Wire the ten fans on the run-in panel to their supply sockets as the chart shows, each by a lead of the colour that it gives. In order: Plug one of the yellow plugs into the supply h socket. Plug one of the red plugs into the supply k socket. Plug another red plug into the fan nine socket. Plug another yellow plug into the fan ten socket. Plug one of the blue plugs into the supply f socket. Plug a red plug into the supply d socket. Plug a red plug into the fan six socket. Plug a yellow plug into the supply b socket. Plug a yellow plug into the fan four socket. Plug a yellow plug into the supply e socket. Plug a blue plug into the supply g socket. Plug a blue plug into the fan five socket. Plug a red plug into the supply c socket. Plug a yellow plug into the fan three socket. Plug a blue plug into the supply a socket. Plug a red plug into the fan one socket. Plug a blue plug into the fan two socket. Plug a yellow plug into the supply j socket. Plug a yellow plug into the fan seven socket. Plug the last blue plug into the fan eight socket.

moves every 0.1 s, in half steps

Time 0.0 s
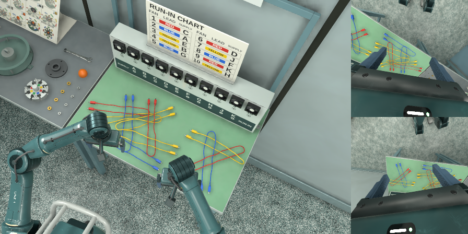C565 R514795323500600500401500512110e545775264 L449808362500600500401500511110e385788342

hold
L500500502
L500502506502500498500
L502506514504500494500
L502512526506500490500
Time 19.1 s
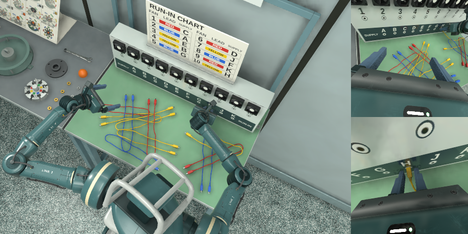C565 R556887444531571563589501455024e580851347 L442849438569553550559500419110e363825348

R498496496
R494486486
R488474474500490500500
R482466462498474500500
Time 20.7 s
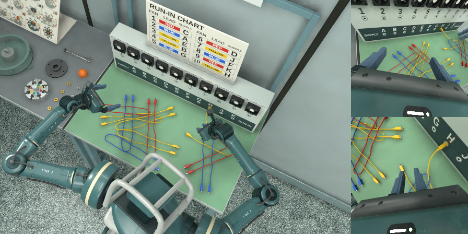C565 R543875413463583541575501566024e604844328 L442849438569553550559500419110e363825348

R492498452500444502500
R492498452502442502500
R496498452504444504500
R498500452504444508500
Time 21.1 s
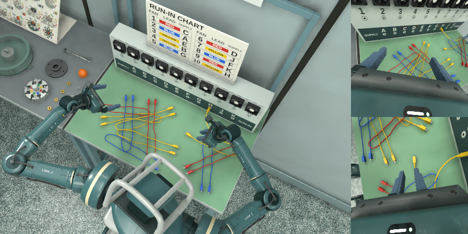C565 R542875402448582523542500591024e606846324 L442849438569553550559500419110e363824348

R500502452502444510500
R504506454502446512500
R506510456500446512500
R512514456500444512500
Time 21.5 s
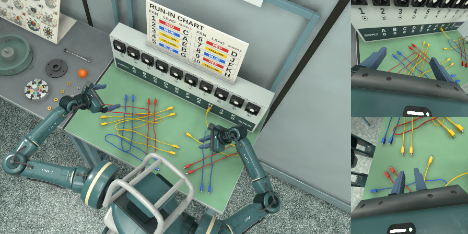C565 R543876392436577501502501600024e605849323 L442849438569553550559500419110e363825348

R512518458498444512500
R510522460498444510500
R504532466498450508500
R498544472498464504500
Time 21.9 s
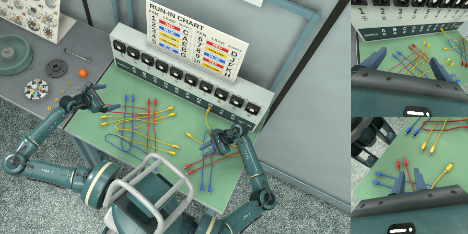C565 R545881383435572474463500593024e602853327 L442849438569553550559500419110e363824348

R496538482498478502500
R498520492
hold
hold
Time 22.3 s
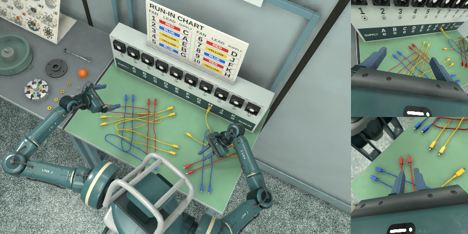C565 R544886381437571467454501589024e600855328 L442849438569553550559500419110e363824348

hold
R476512488
R452528476
R444538472
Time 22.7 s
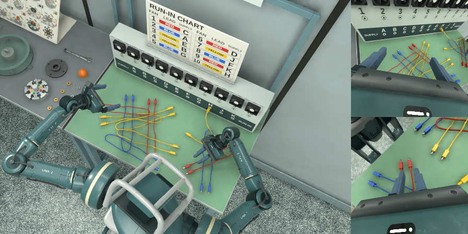C565 R538890378438571467454501589024e600857327 L442849438569553550559500419110e363825348

R450540476502500500500
R462538480
R474534486500500500500
R484526490
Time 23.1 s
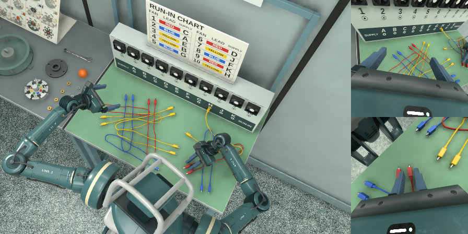C565 R531897374438571467454500589024e599862325 L442849438569553550559500419110e363824348

R492516494500500500476
hold
R500502500
hold
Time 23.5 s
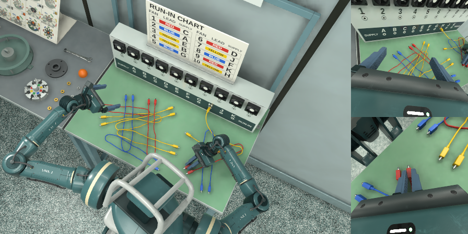C565 R530899373438571467454500589011e599863324 L442849438569553550559500419110e363824348

R500498500
R504488502
R508474508500502500500
R516464518500516498500
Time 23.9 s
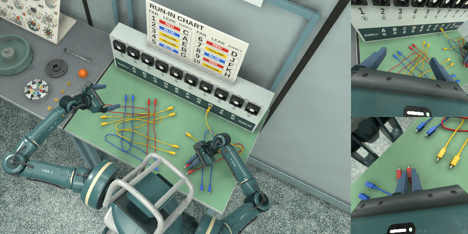C565 R531895374437571468455501590011e599862325 L442849438569553550559500419110e363824348

R524464526502534494500
R528472532504544490500
R528482534504548488500
R530488534502550486500
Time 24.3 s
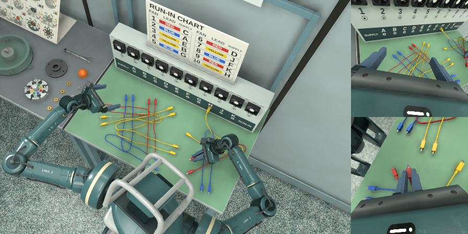C565 R537890381437577491487501599011e604858320 L442849438569553550559500419110e363825348

R532490534502548484500
R532492532500548484500e520472484
R530494530498550484500e516472488
R532494532496550484500
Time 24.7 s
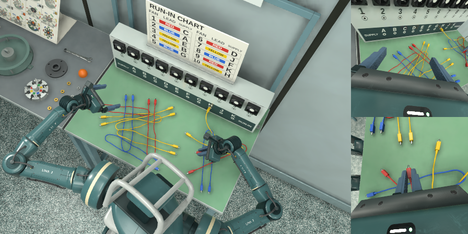C565 R543888388447584512524501597011e608853316 L442849438569553550559500419110e363825348

R532494532496548486500
R528496526498540490500
R522498520498530494500
R512498512498516498500
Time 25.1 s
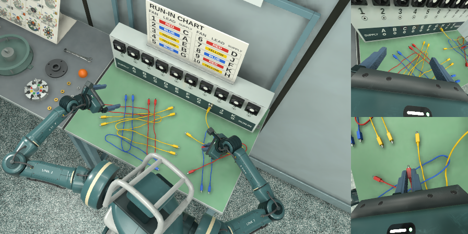C565 R549888394457587523549501587011e609850316 L442849438569553550559500419110e363824348

R504500504500506498500
hold
R500500500500500500500
R500500500
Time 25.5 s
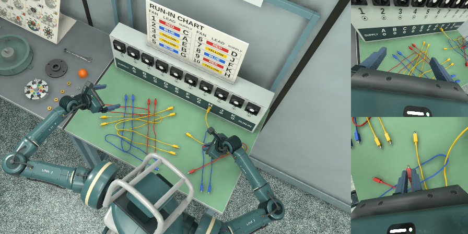C565 R549888394458588524550500587011e609850316 L442849438569553550559500419110e363824348

hold
hold
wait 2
R504498506498508500500
R510498512498520498500
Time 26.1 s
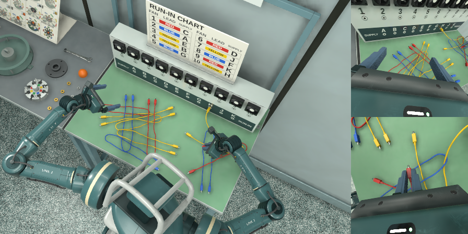C565 R550887395459588525554501584011e609850316 L442849438569553550559500419110e363824348

R520498520498534496500
R530496528498546498500
R534496532500552500500
R532496532504552502500
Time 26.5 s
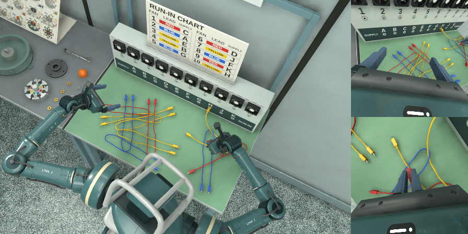C565 R556887401470588536579501562011e610849316 L442849438569553550559500419110e363824348

R532496534506550502500
R534496534508550504500
R534498534512550504500
R534498532514550504500
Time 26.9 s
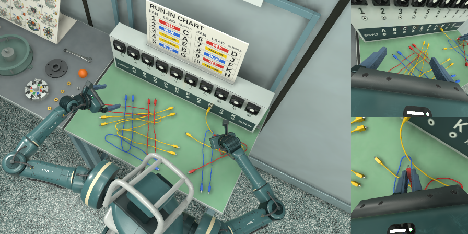C565 R563886408484585551596500529011e610849316 L442849438569553550559500419110e363824348

R532498532516550504500
R532498532516550502500
R532498530518550500500
R534498530518550498500
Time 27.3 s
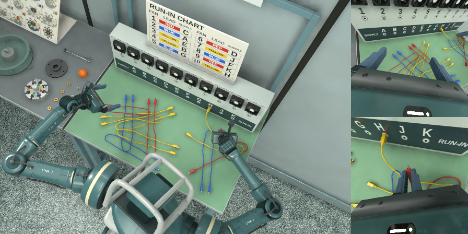C565 R570886415505577563600500492011e608852317 L442849438569553550559500419110e363824348

R534502530516548498500
R536502530512548498500
R536506532508542498500
R534508536506534496500
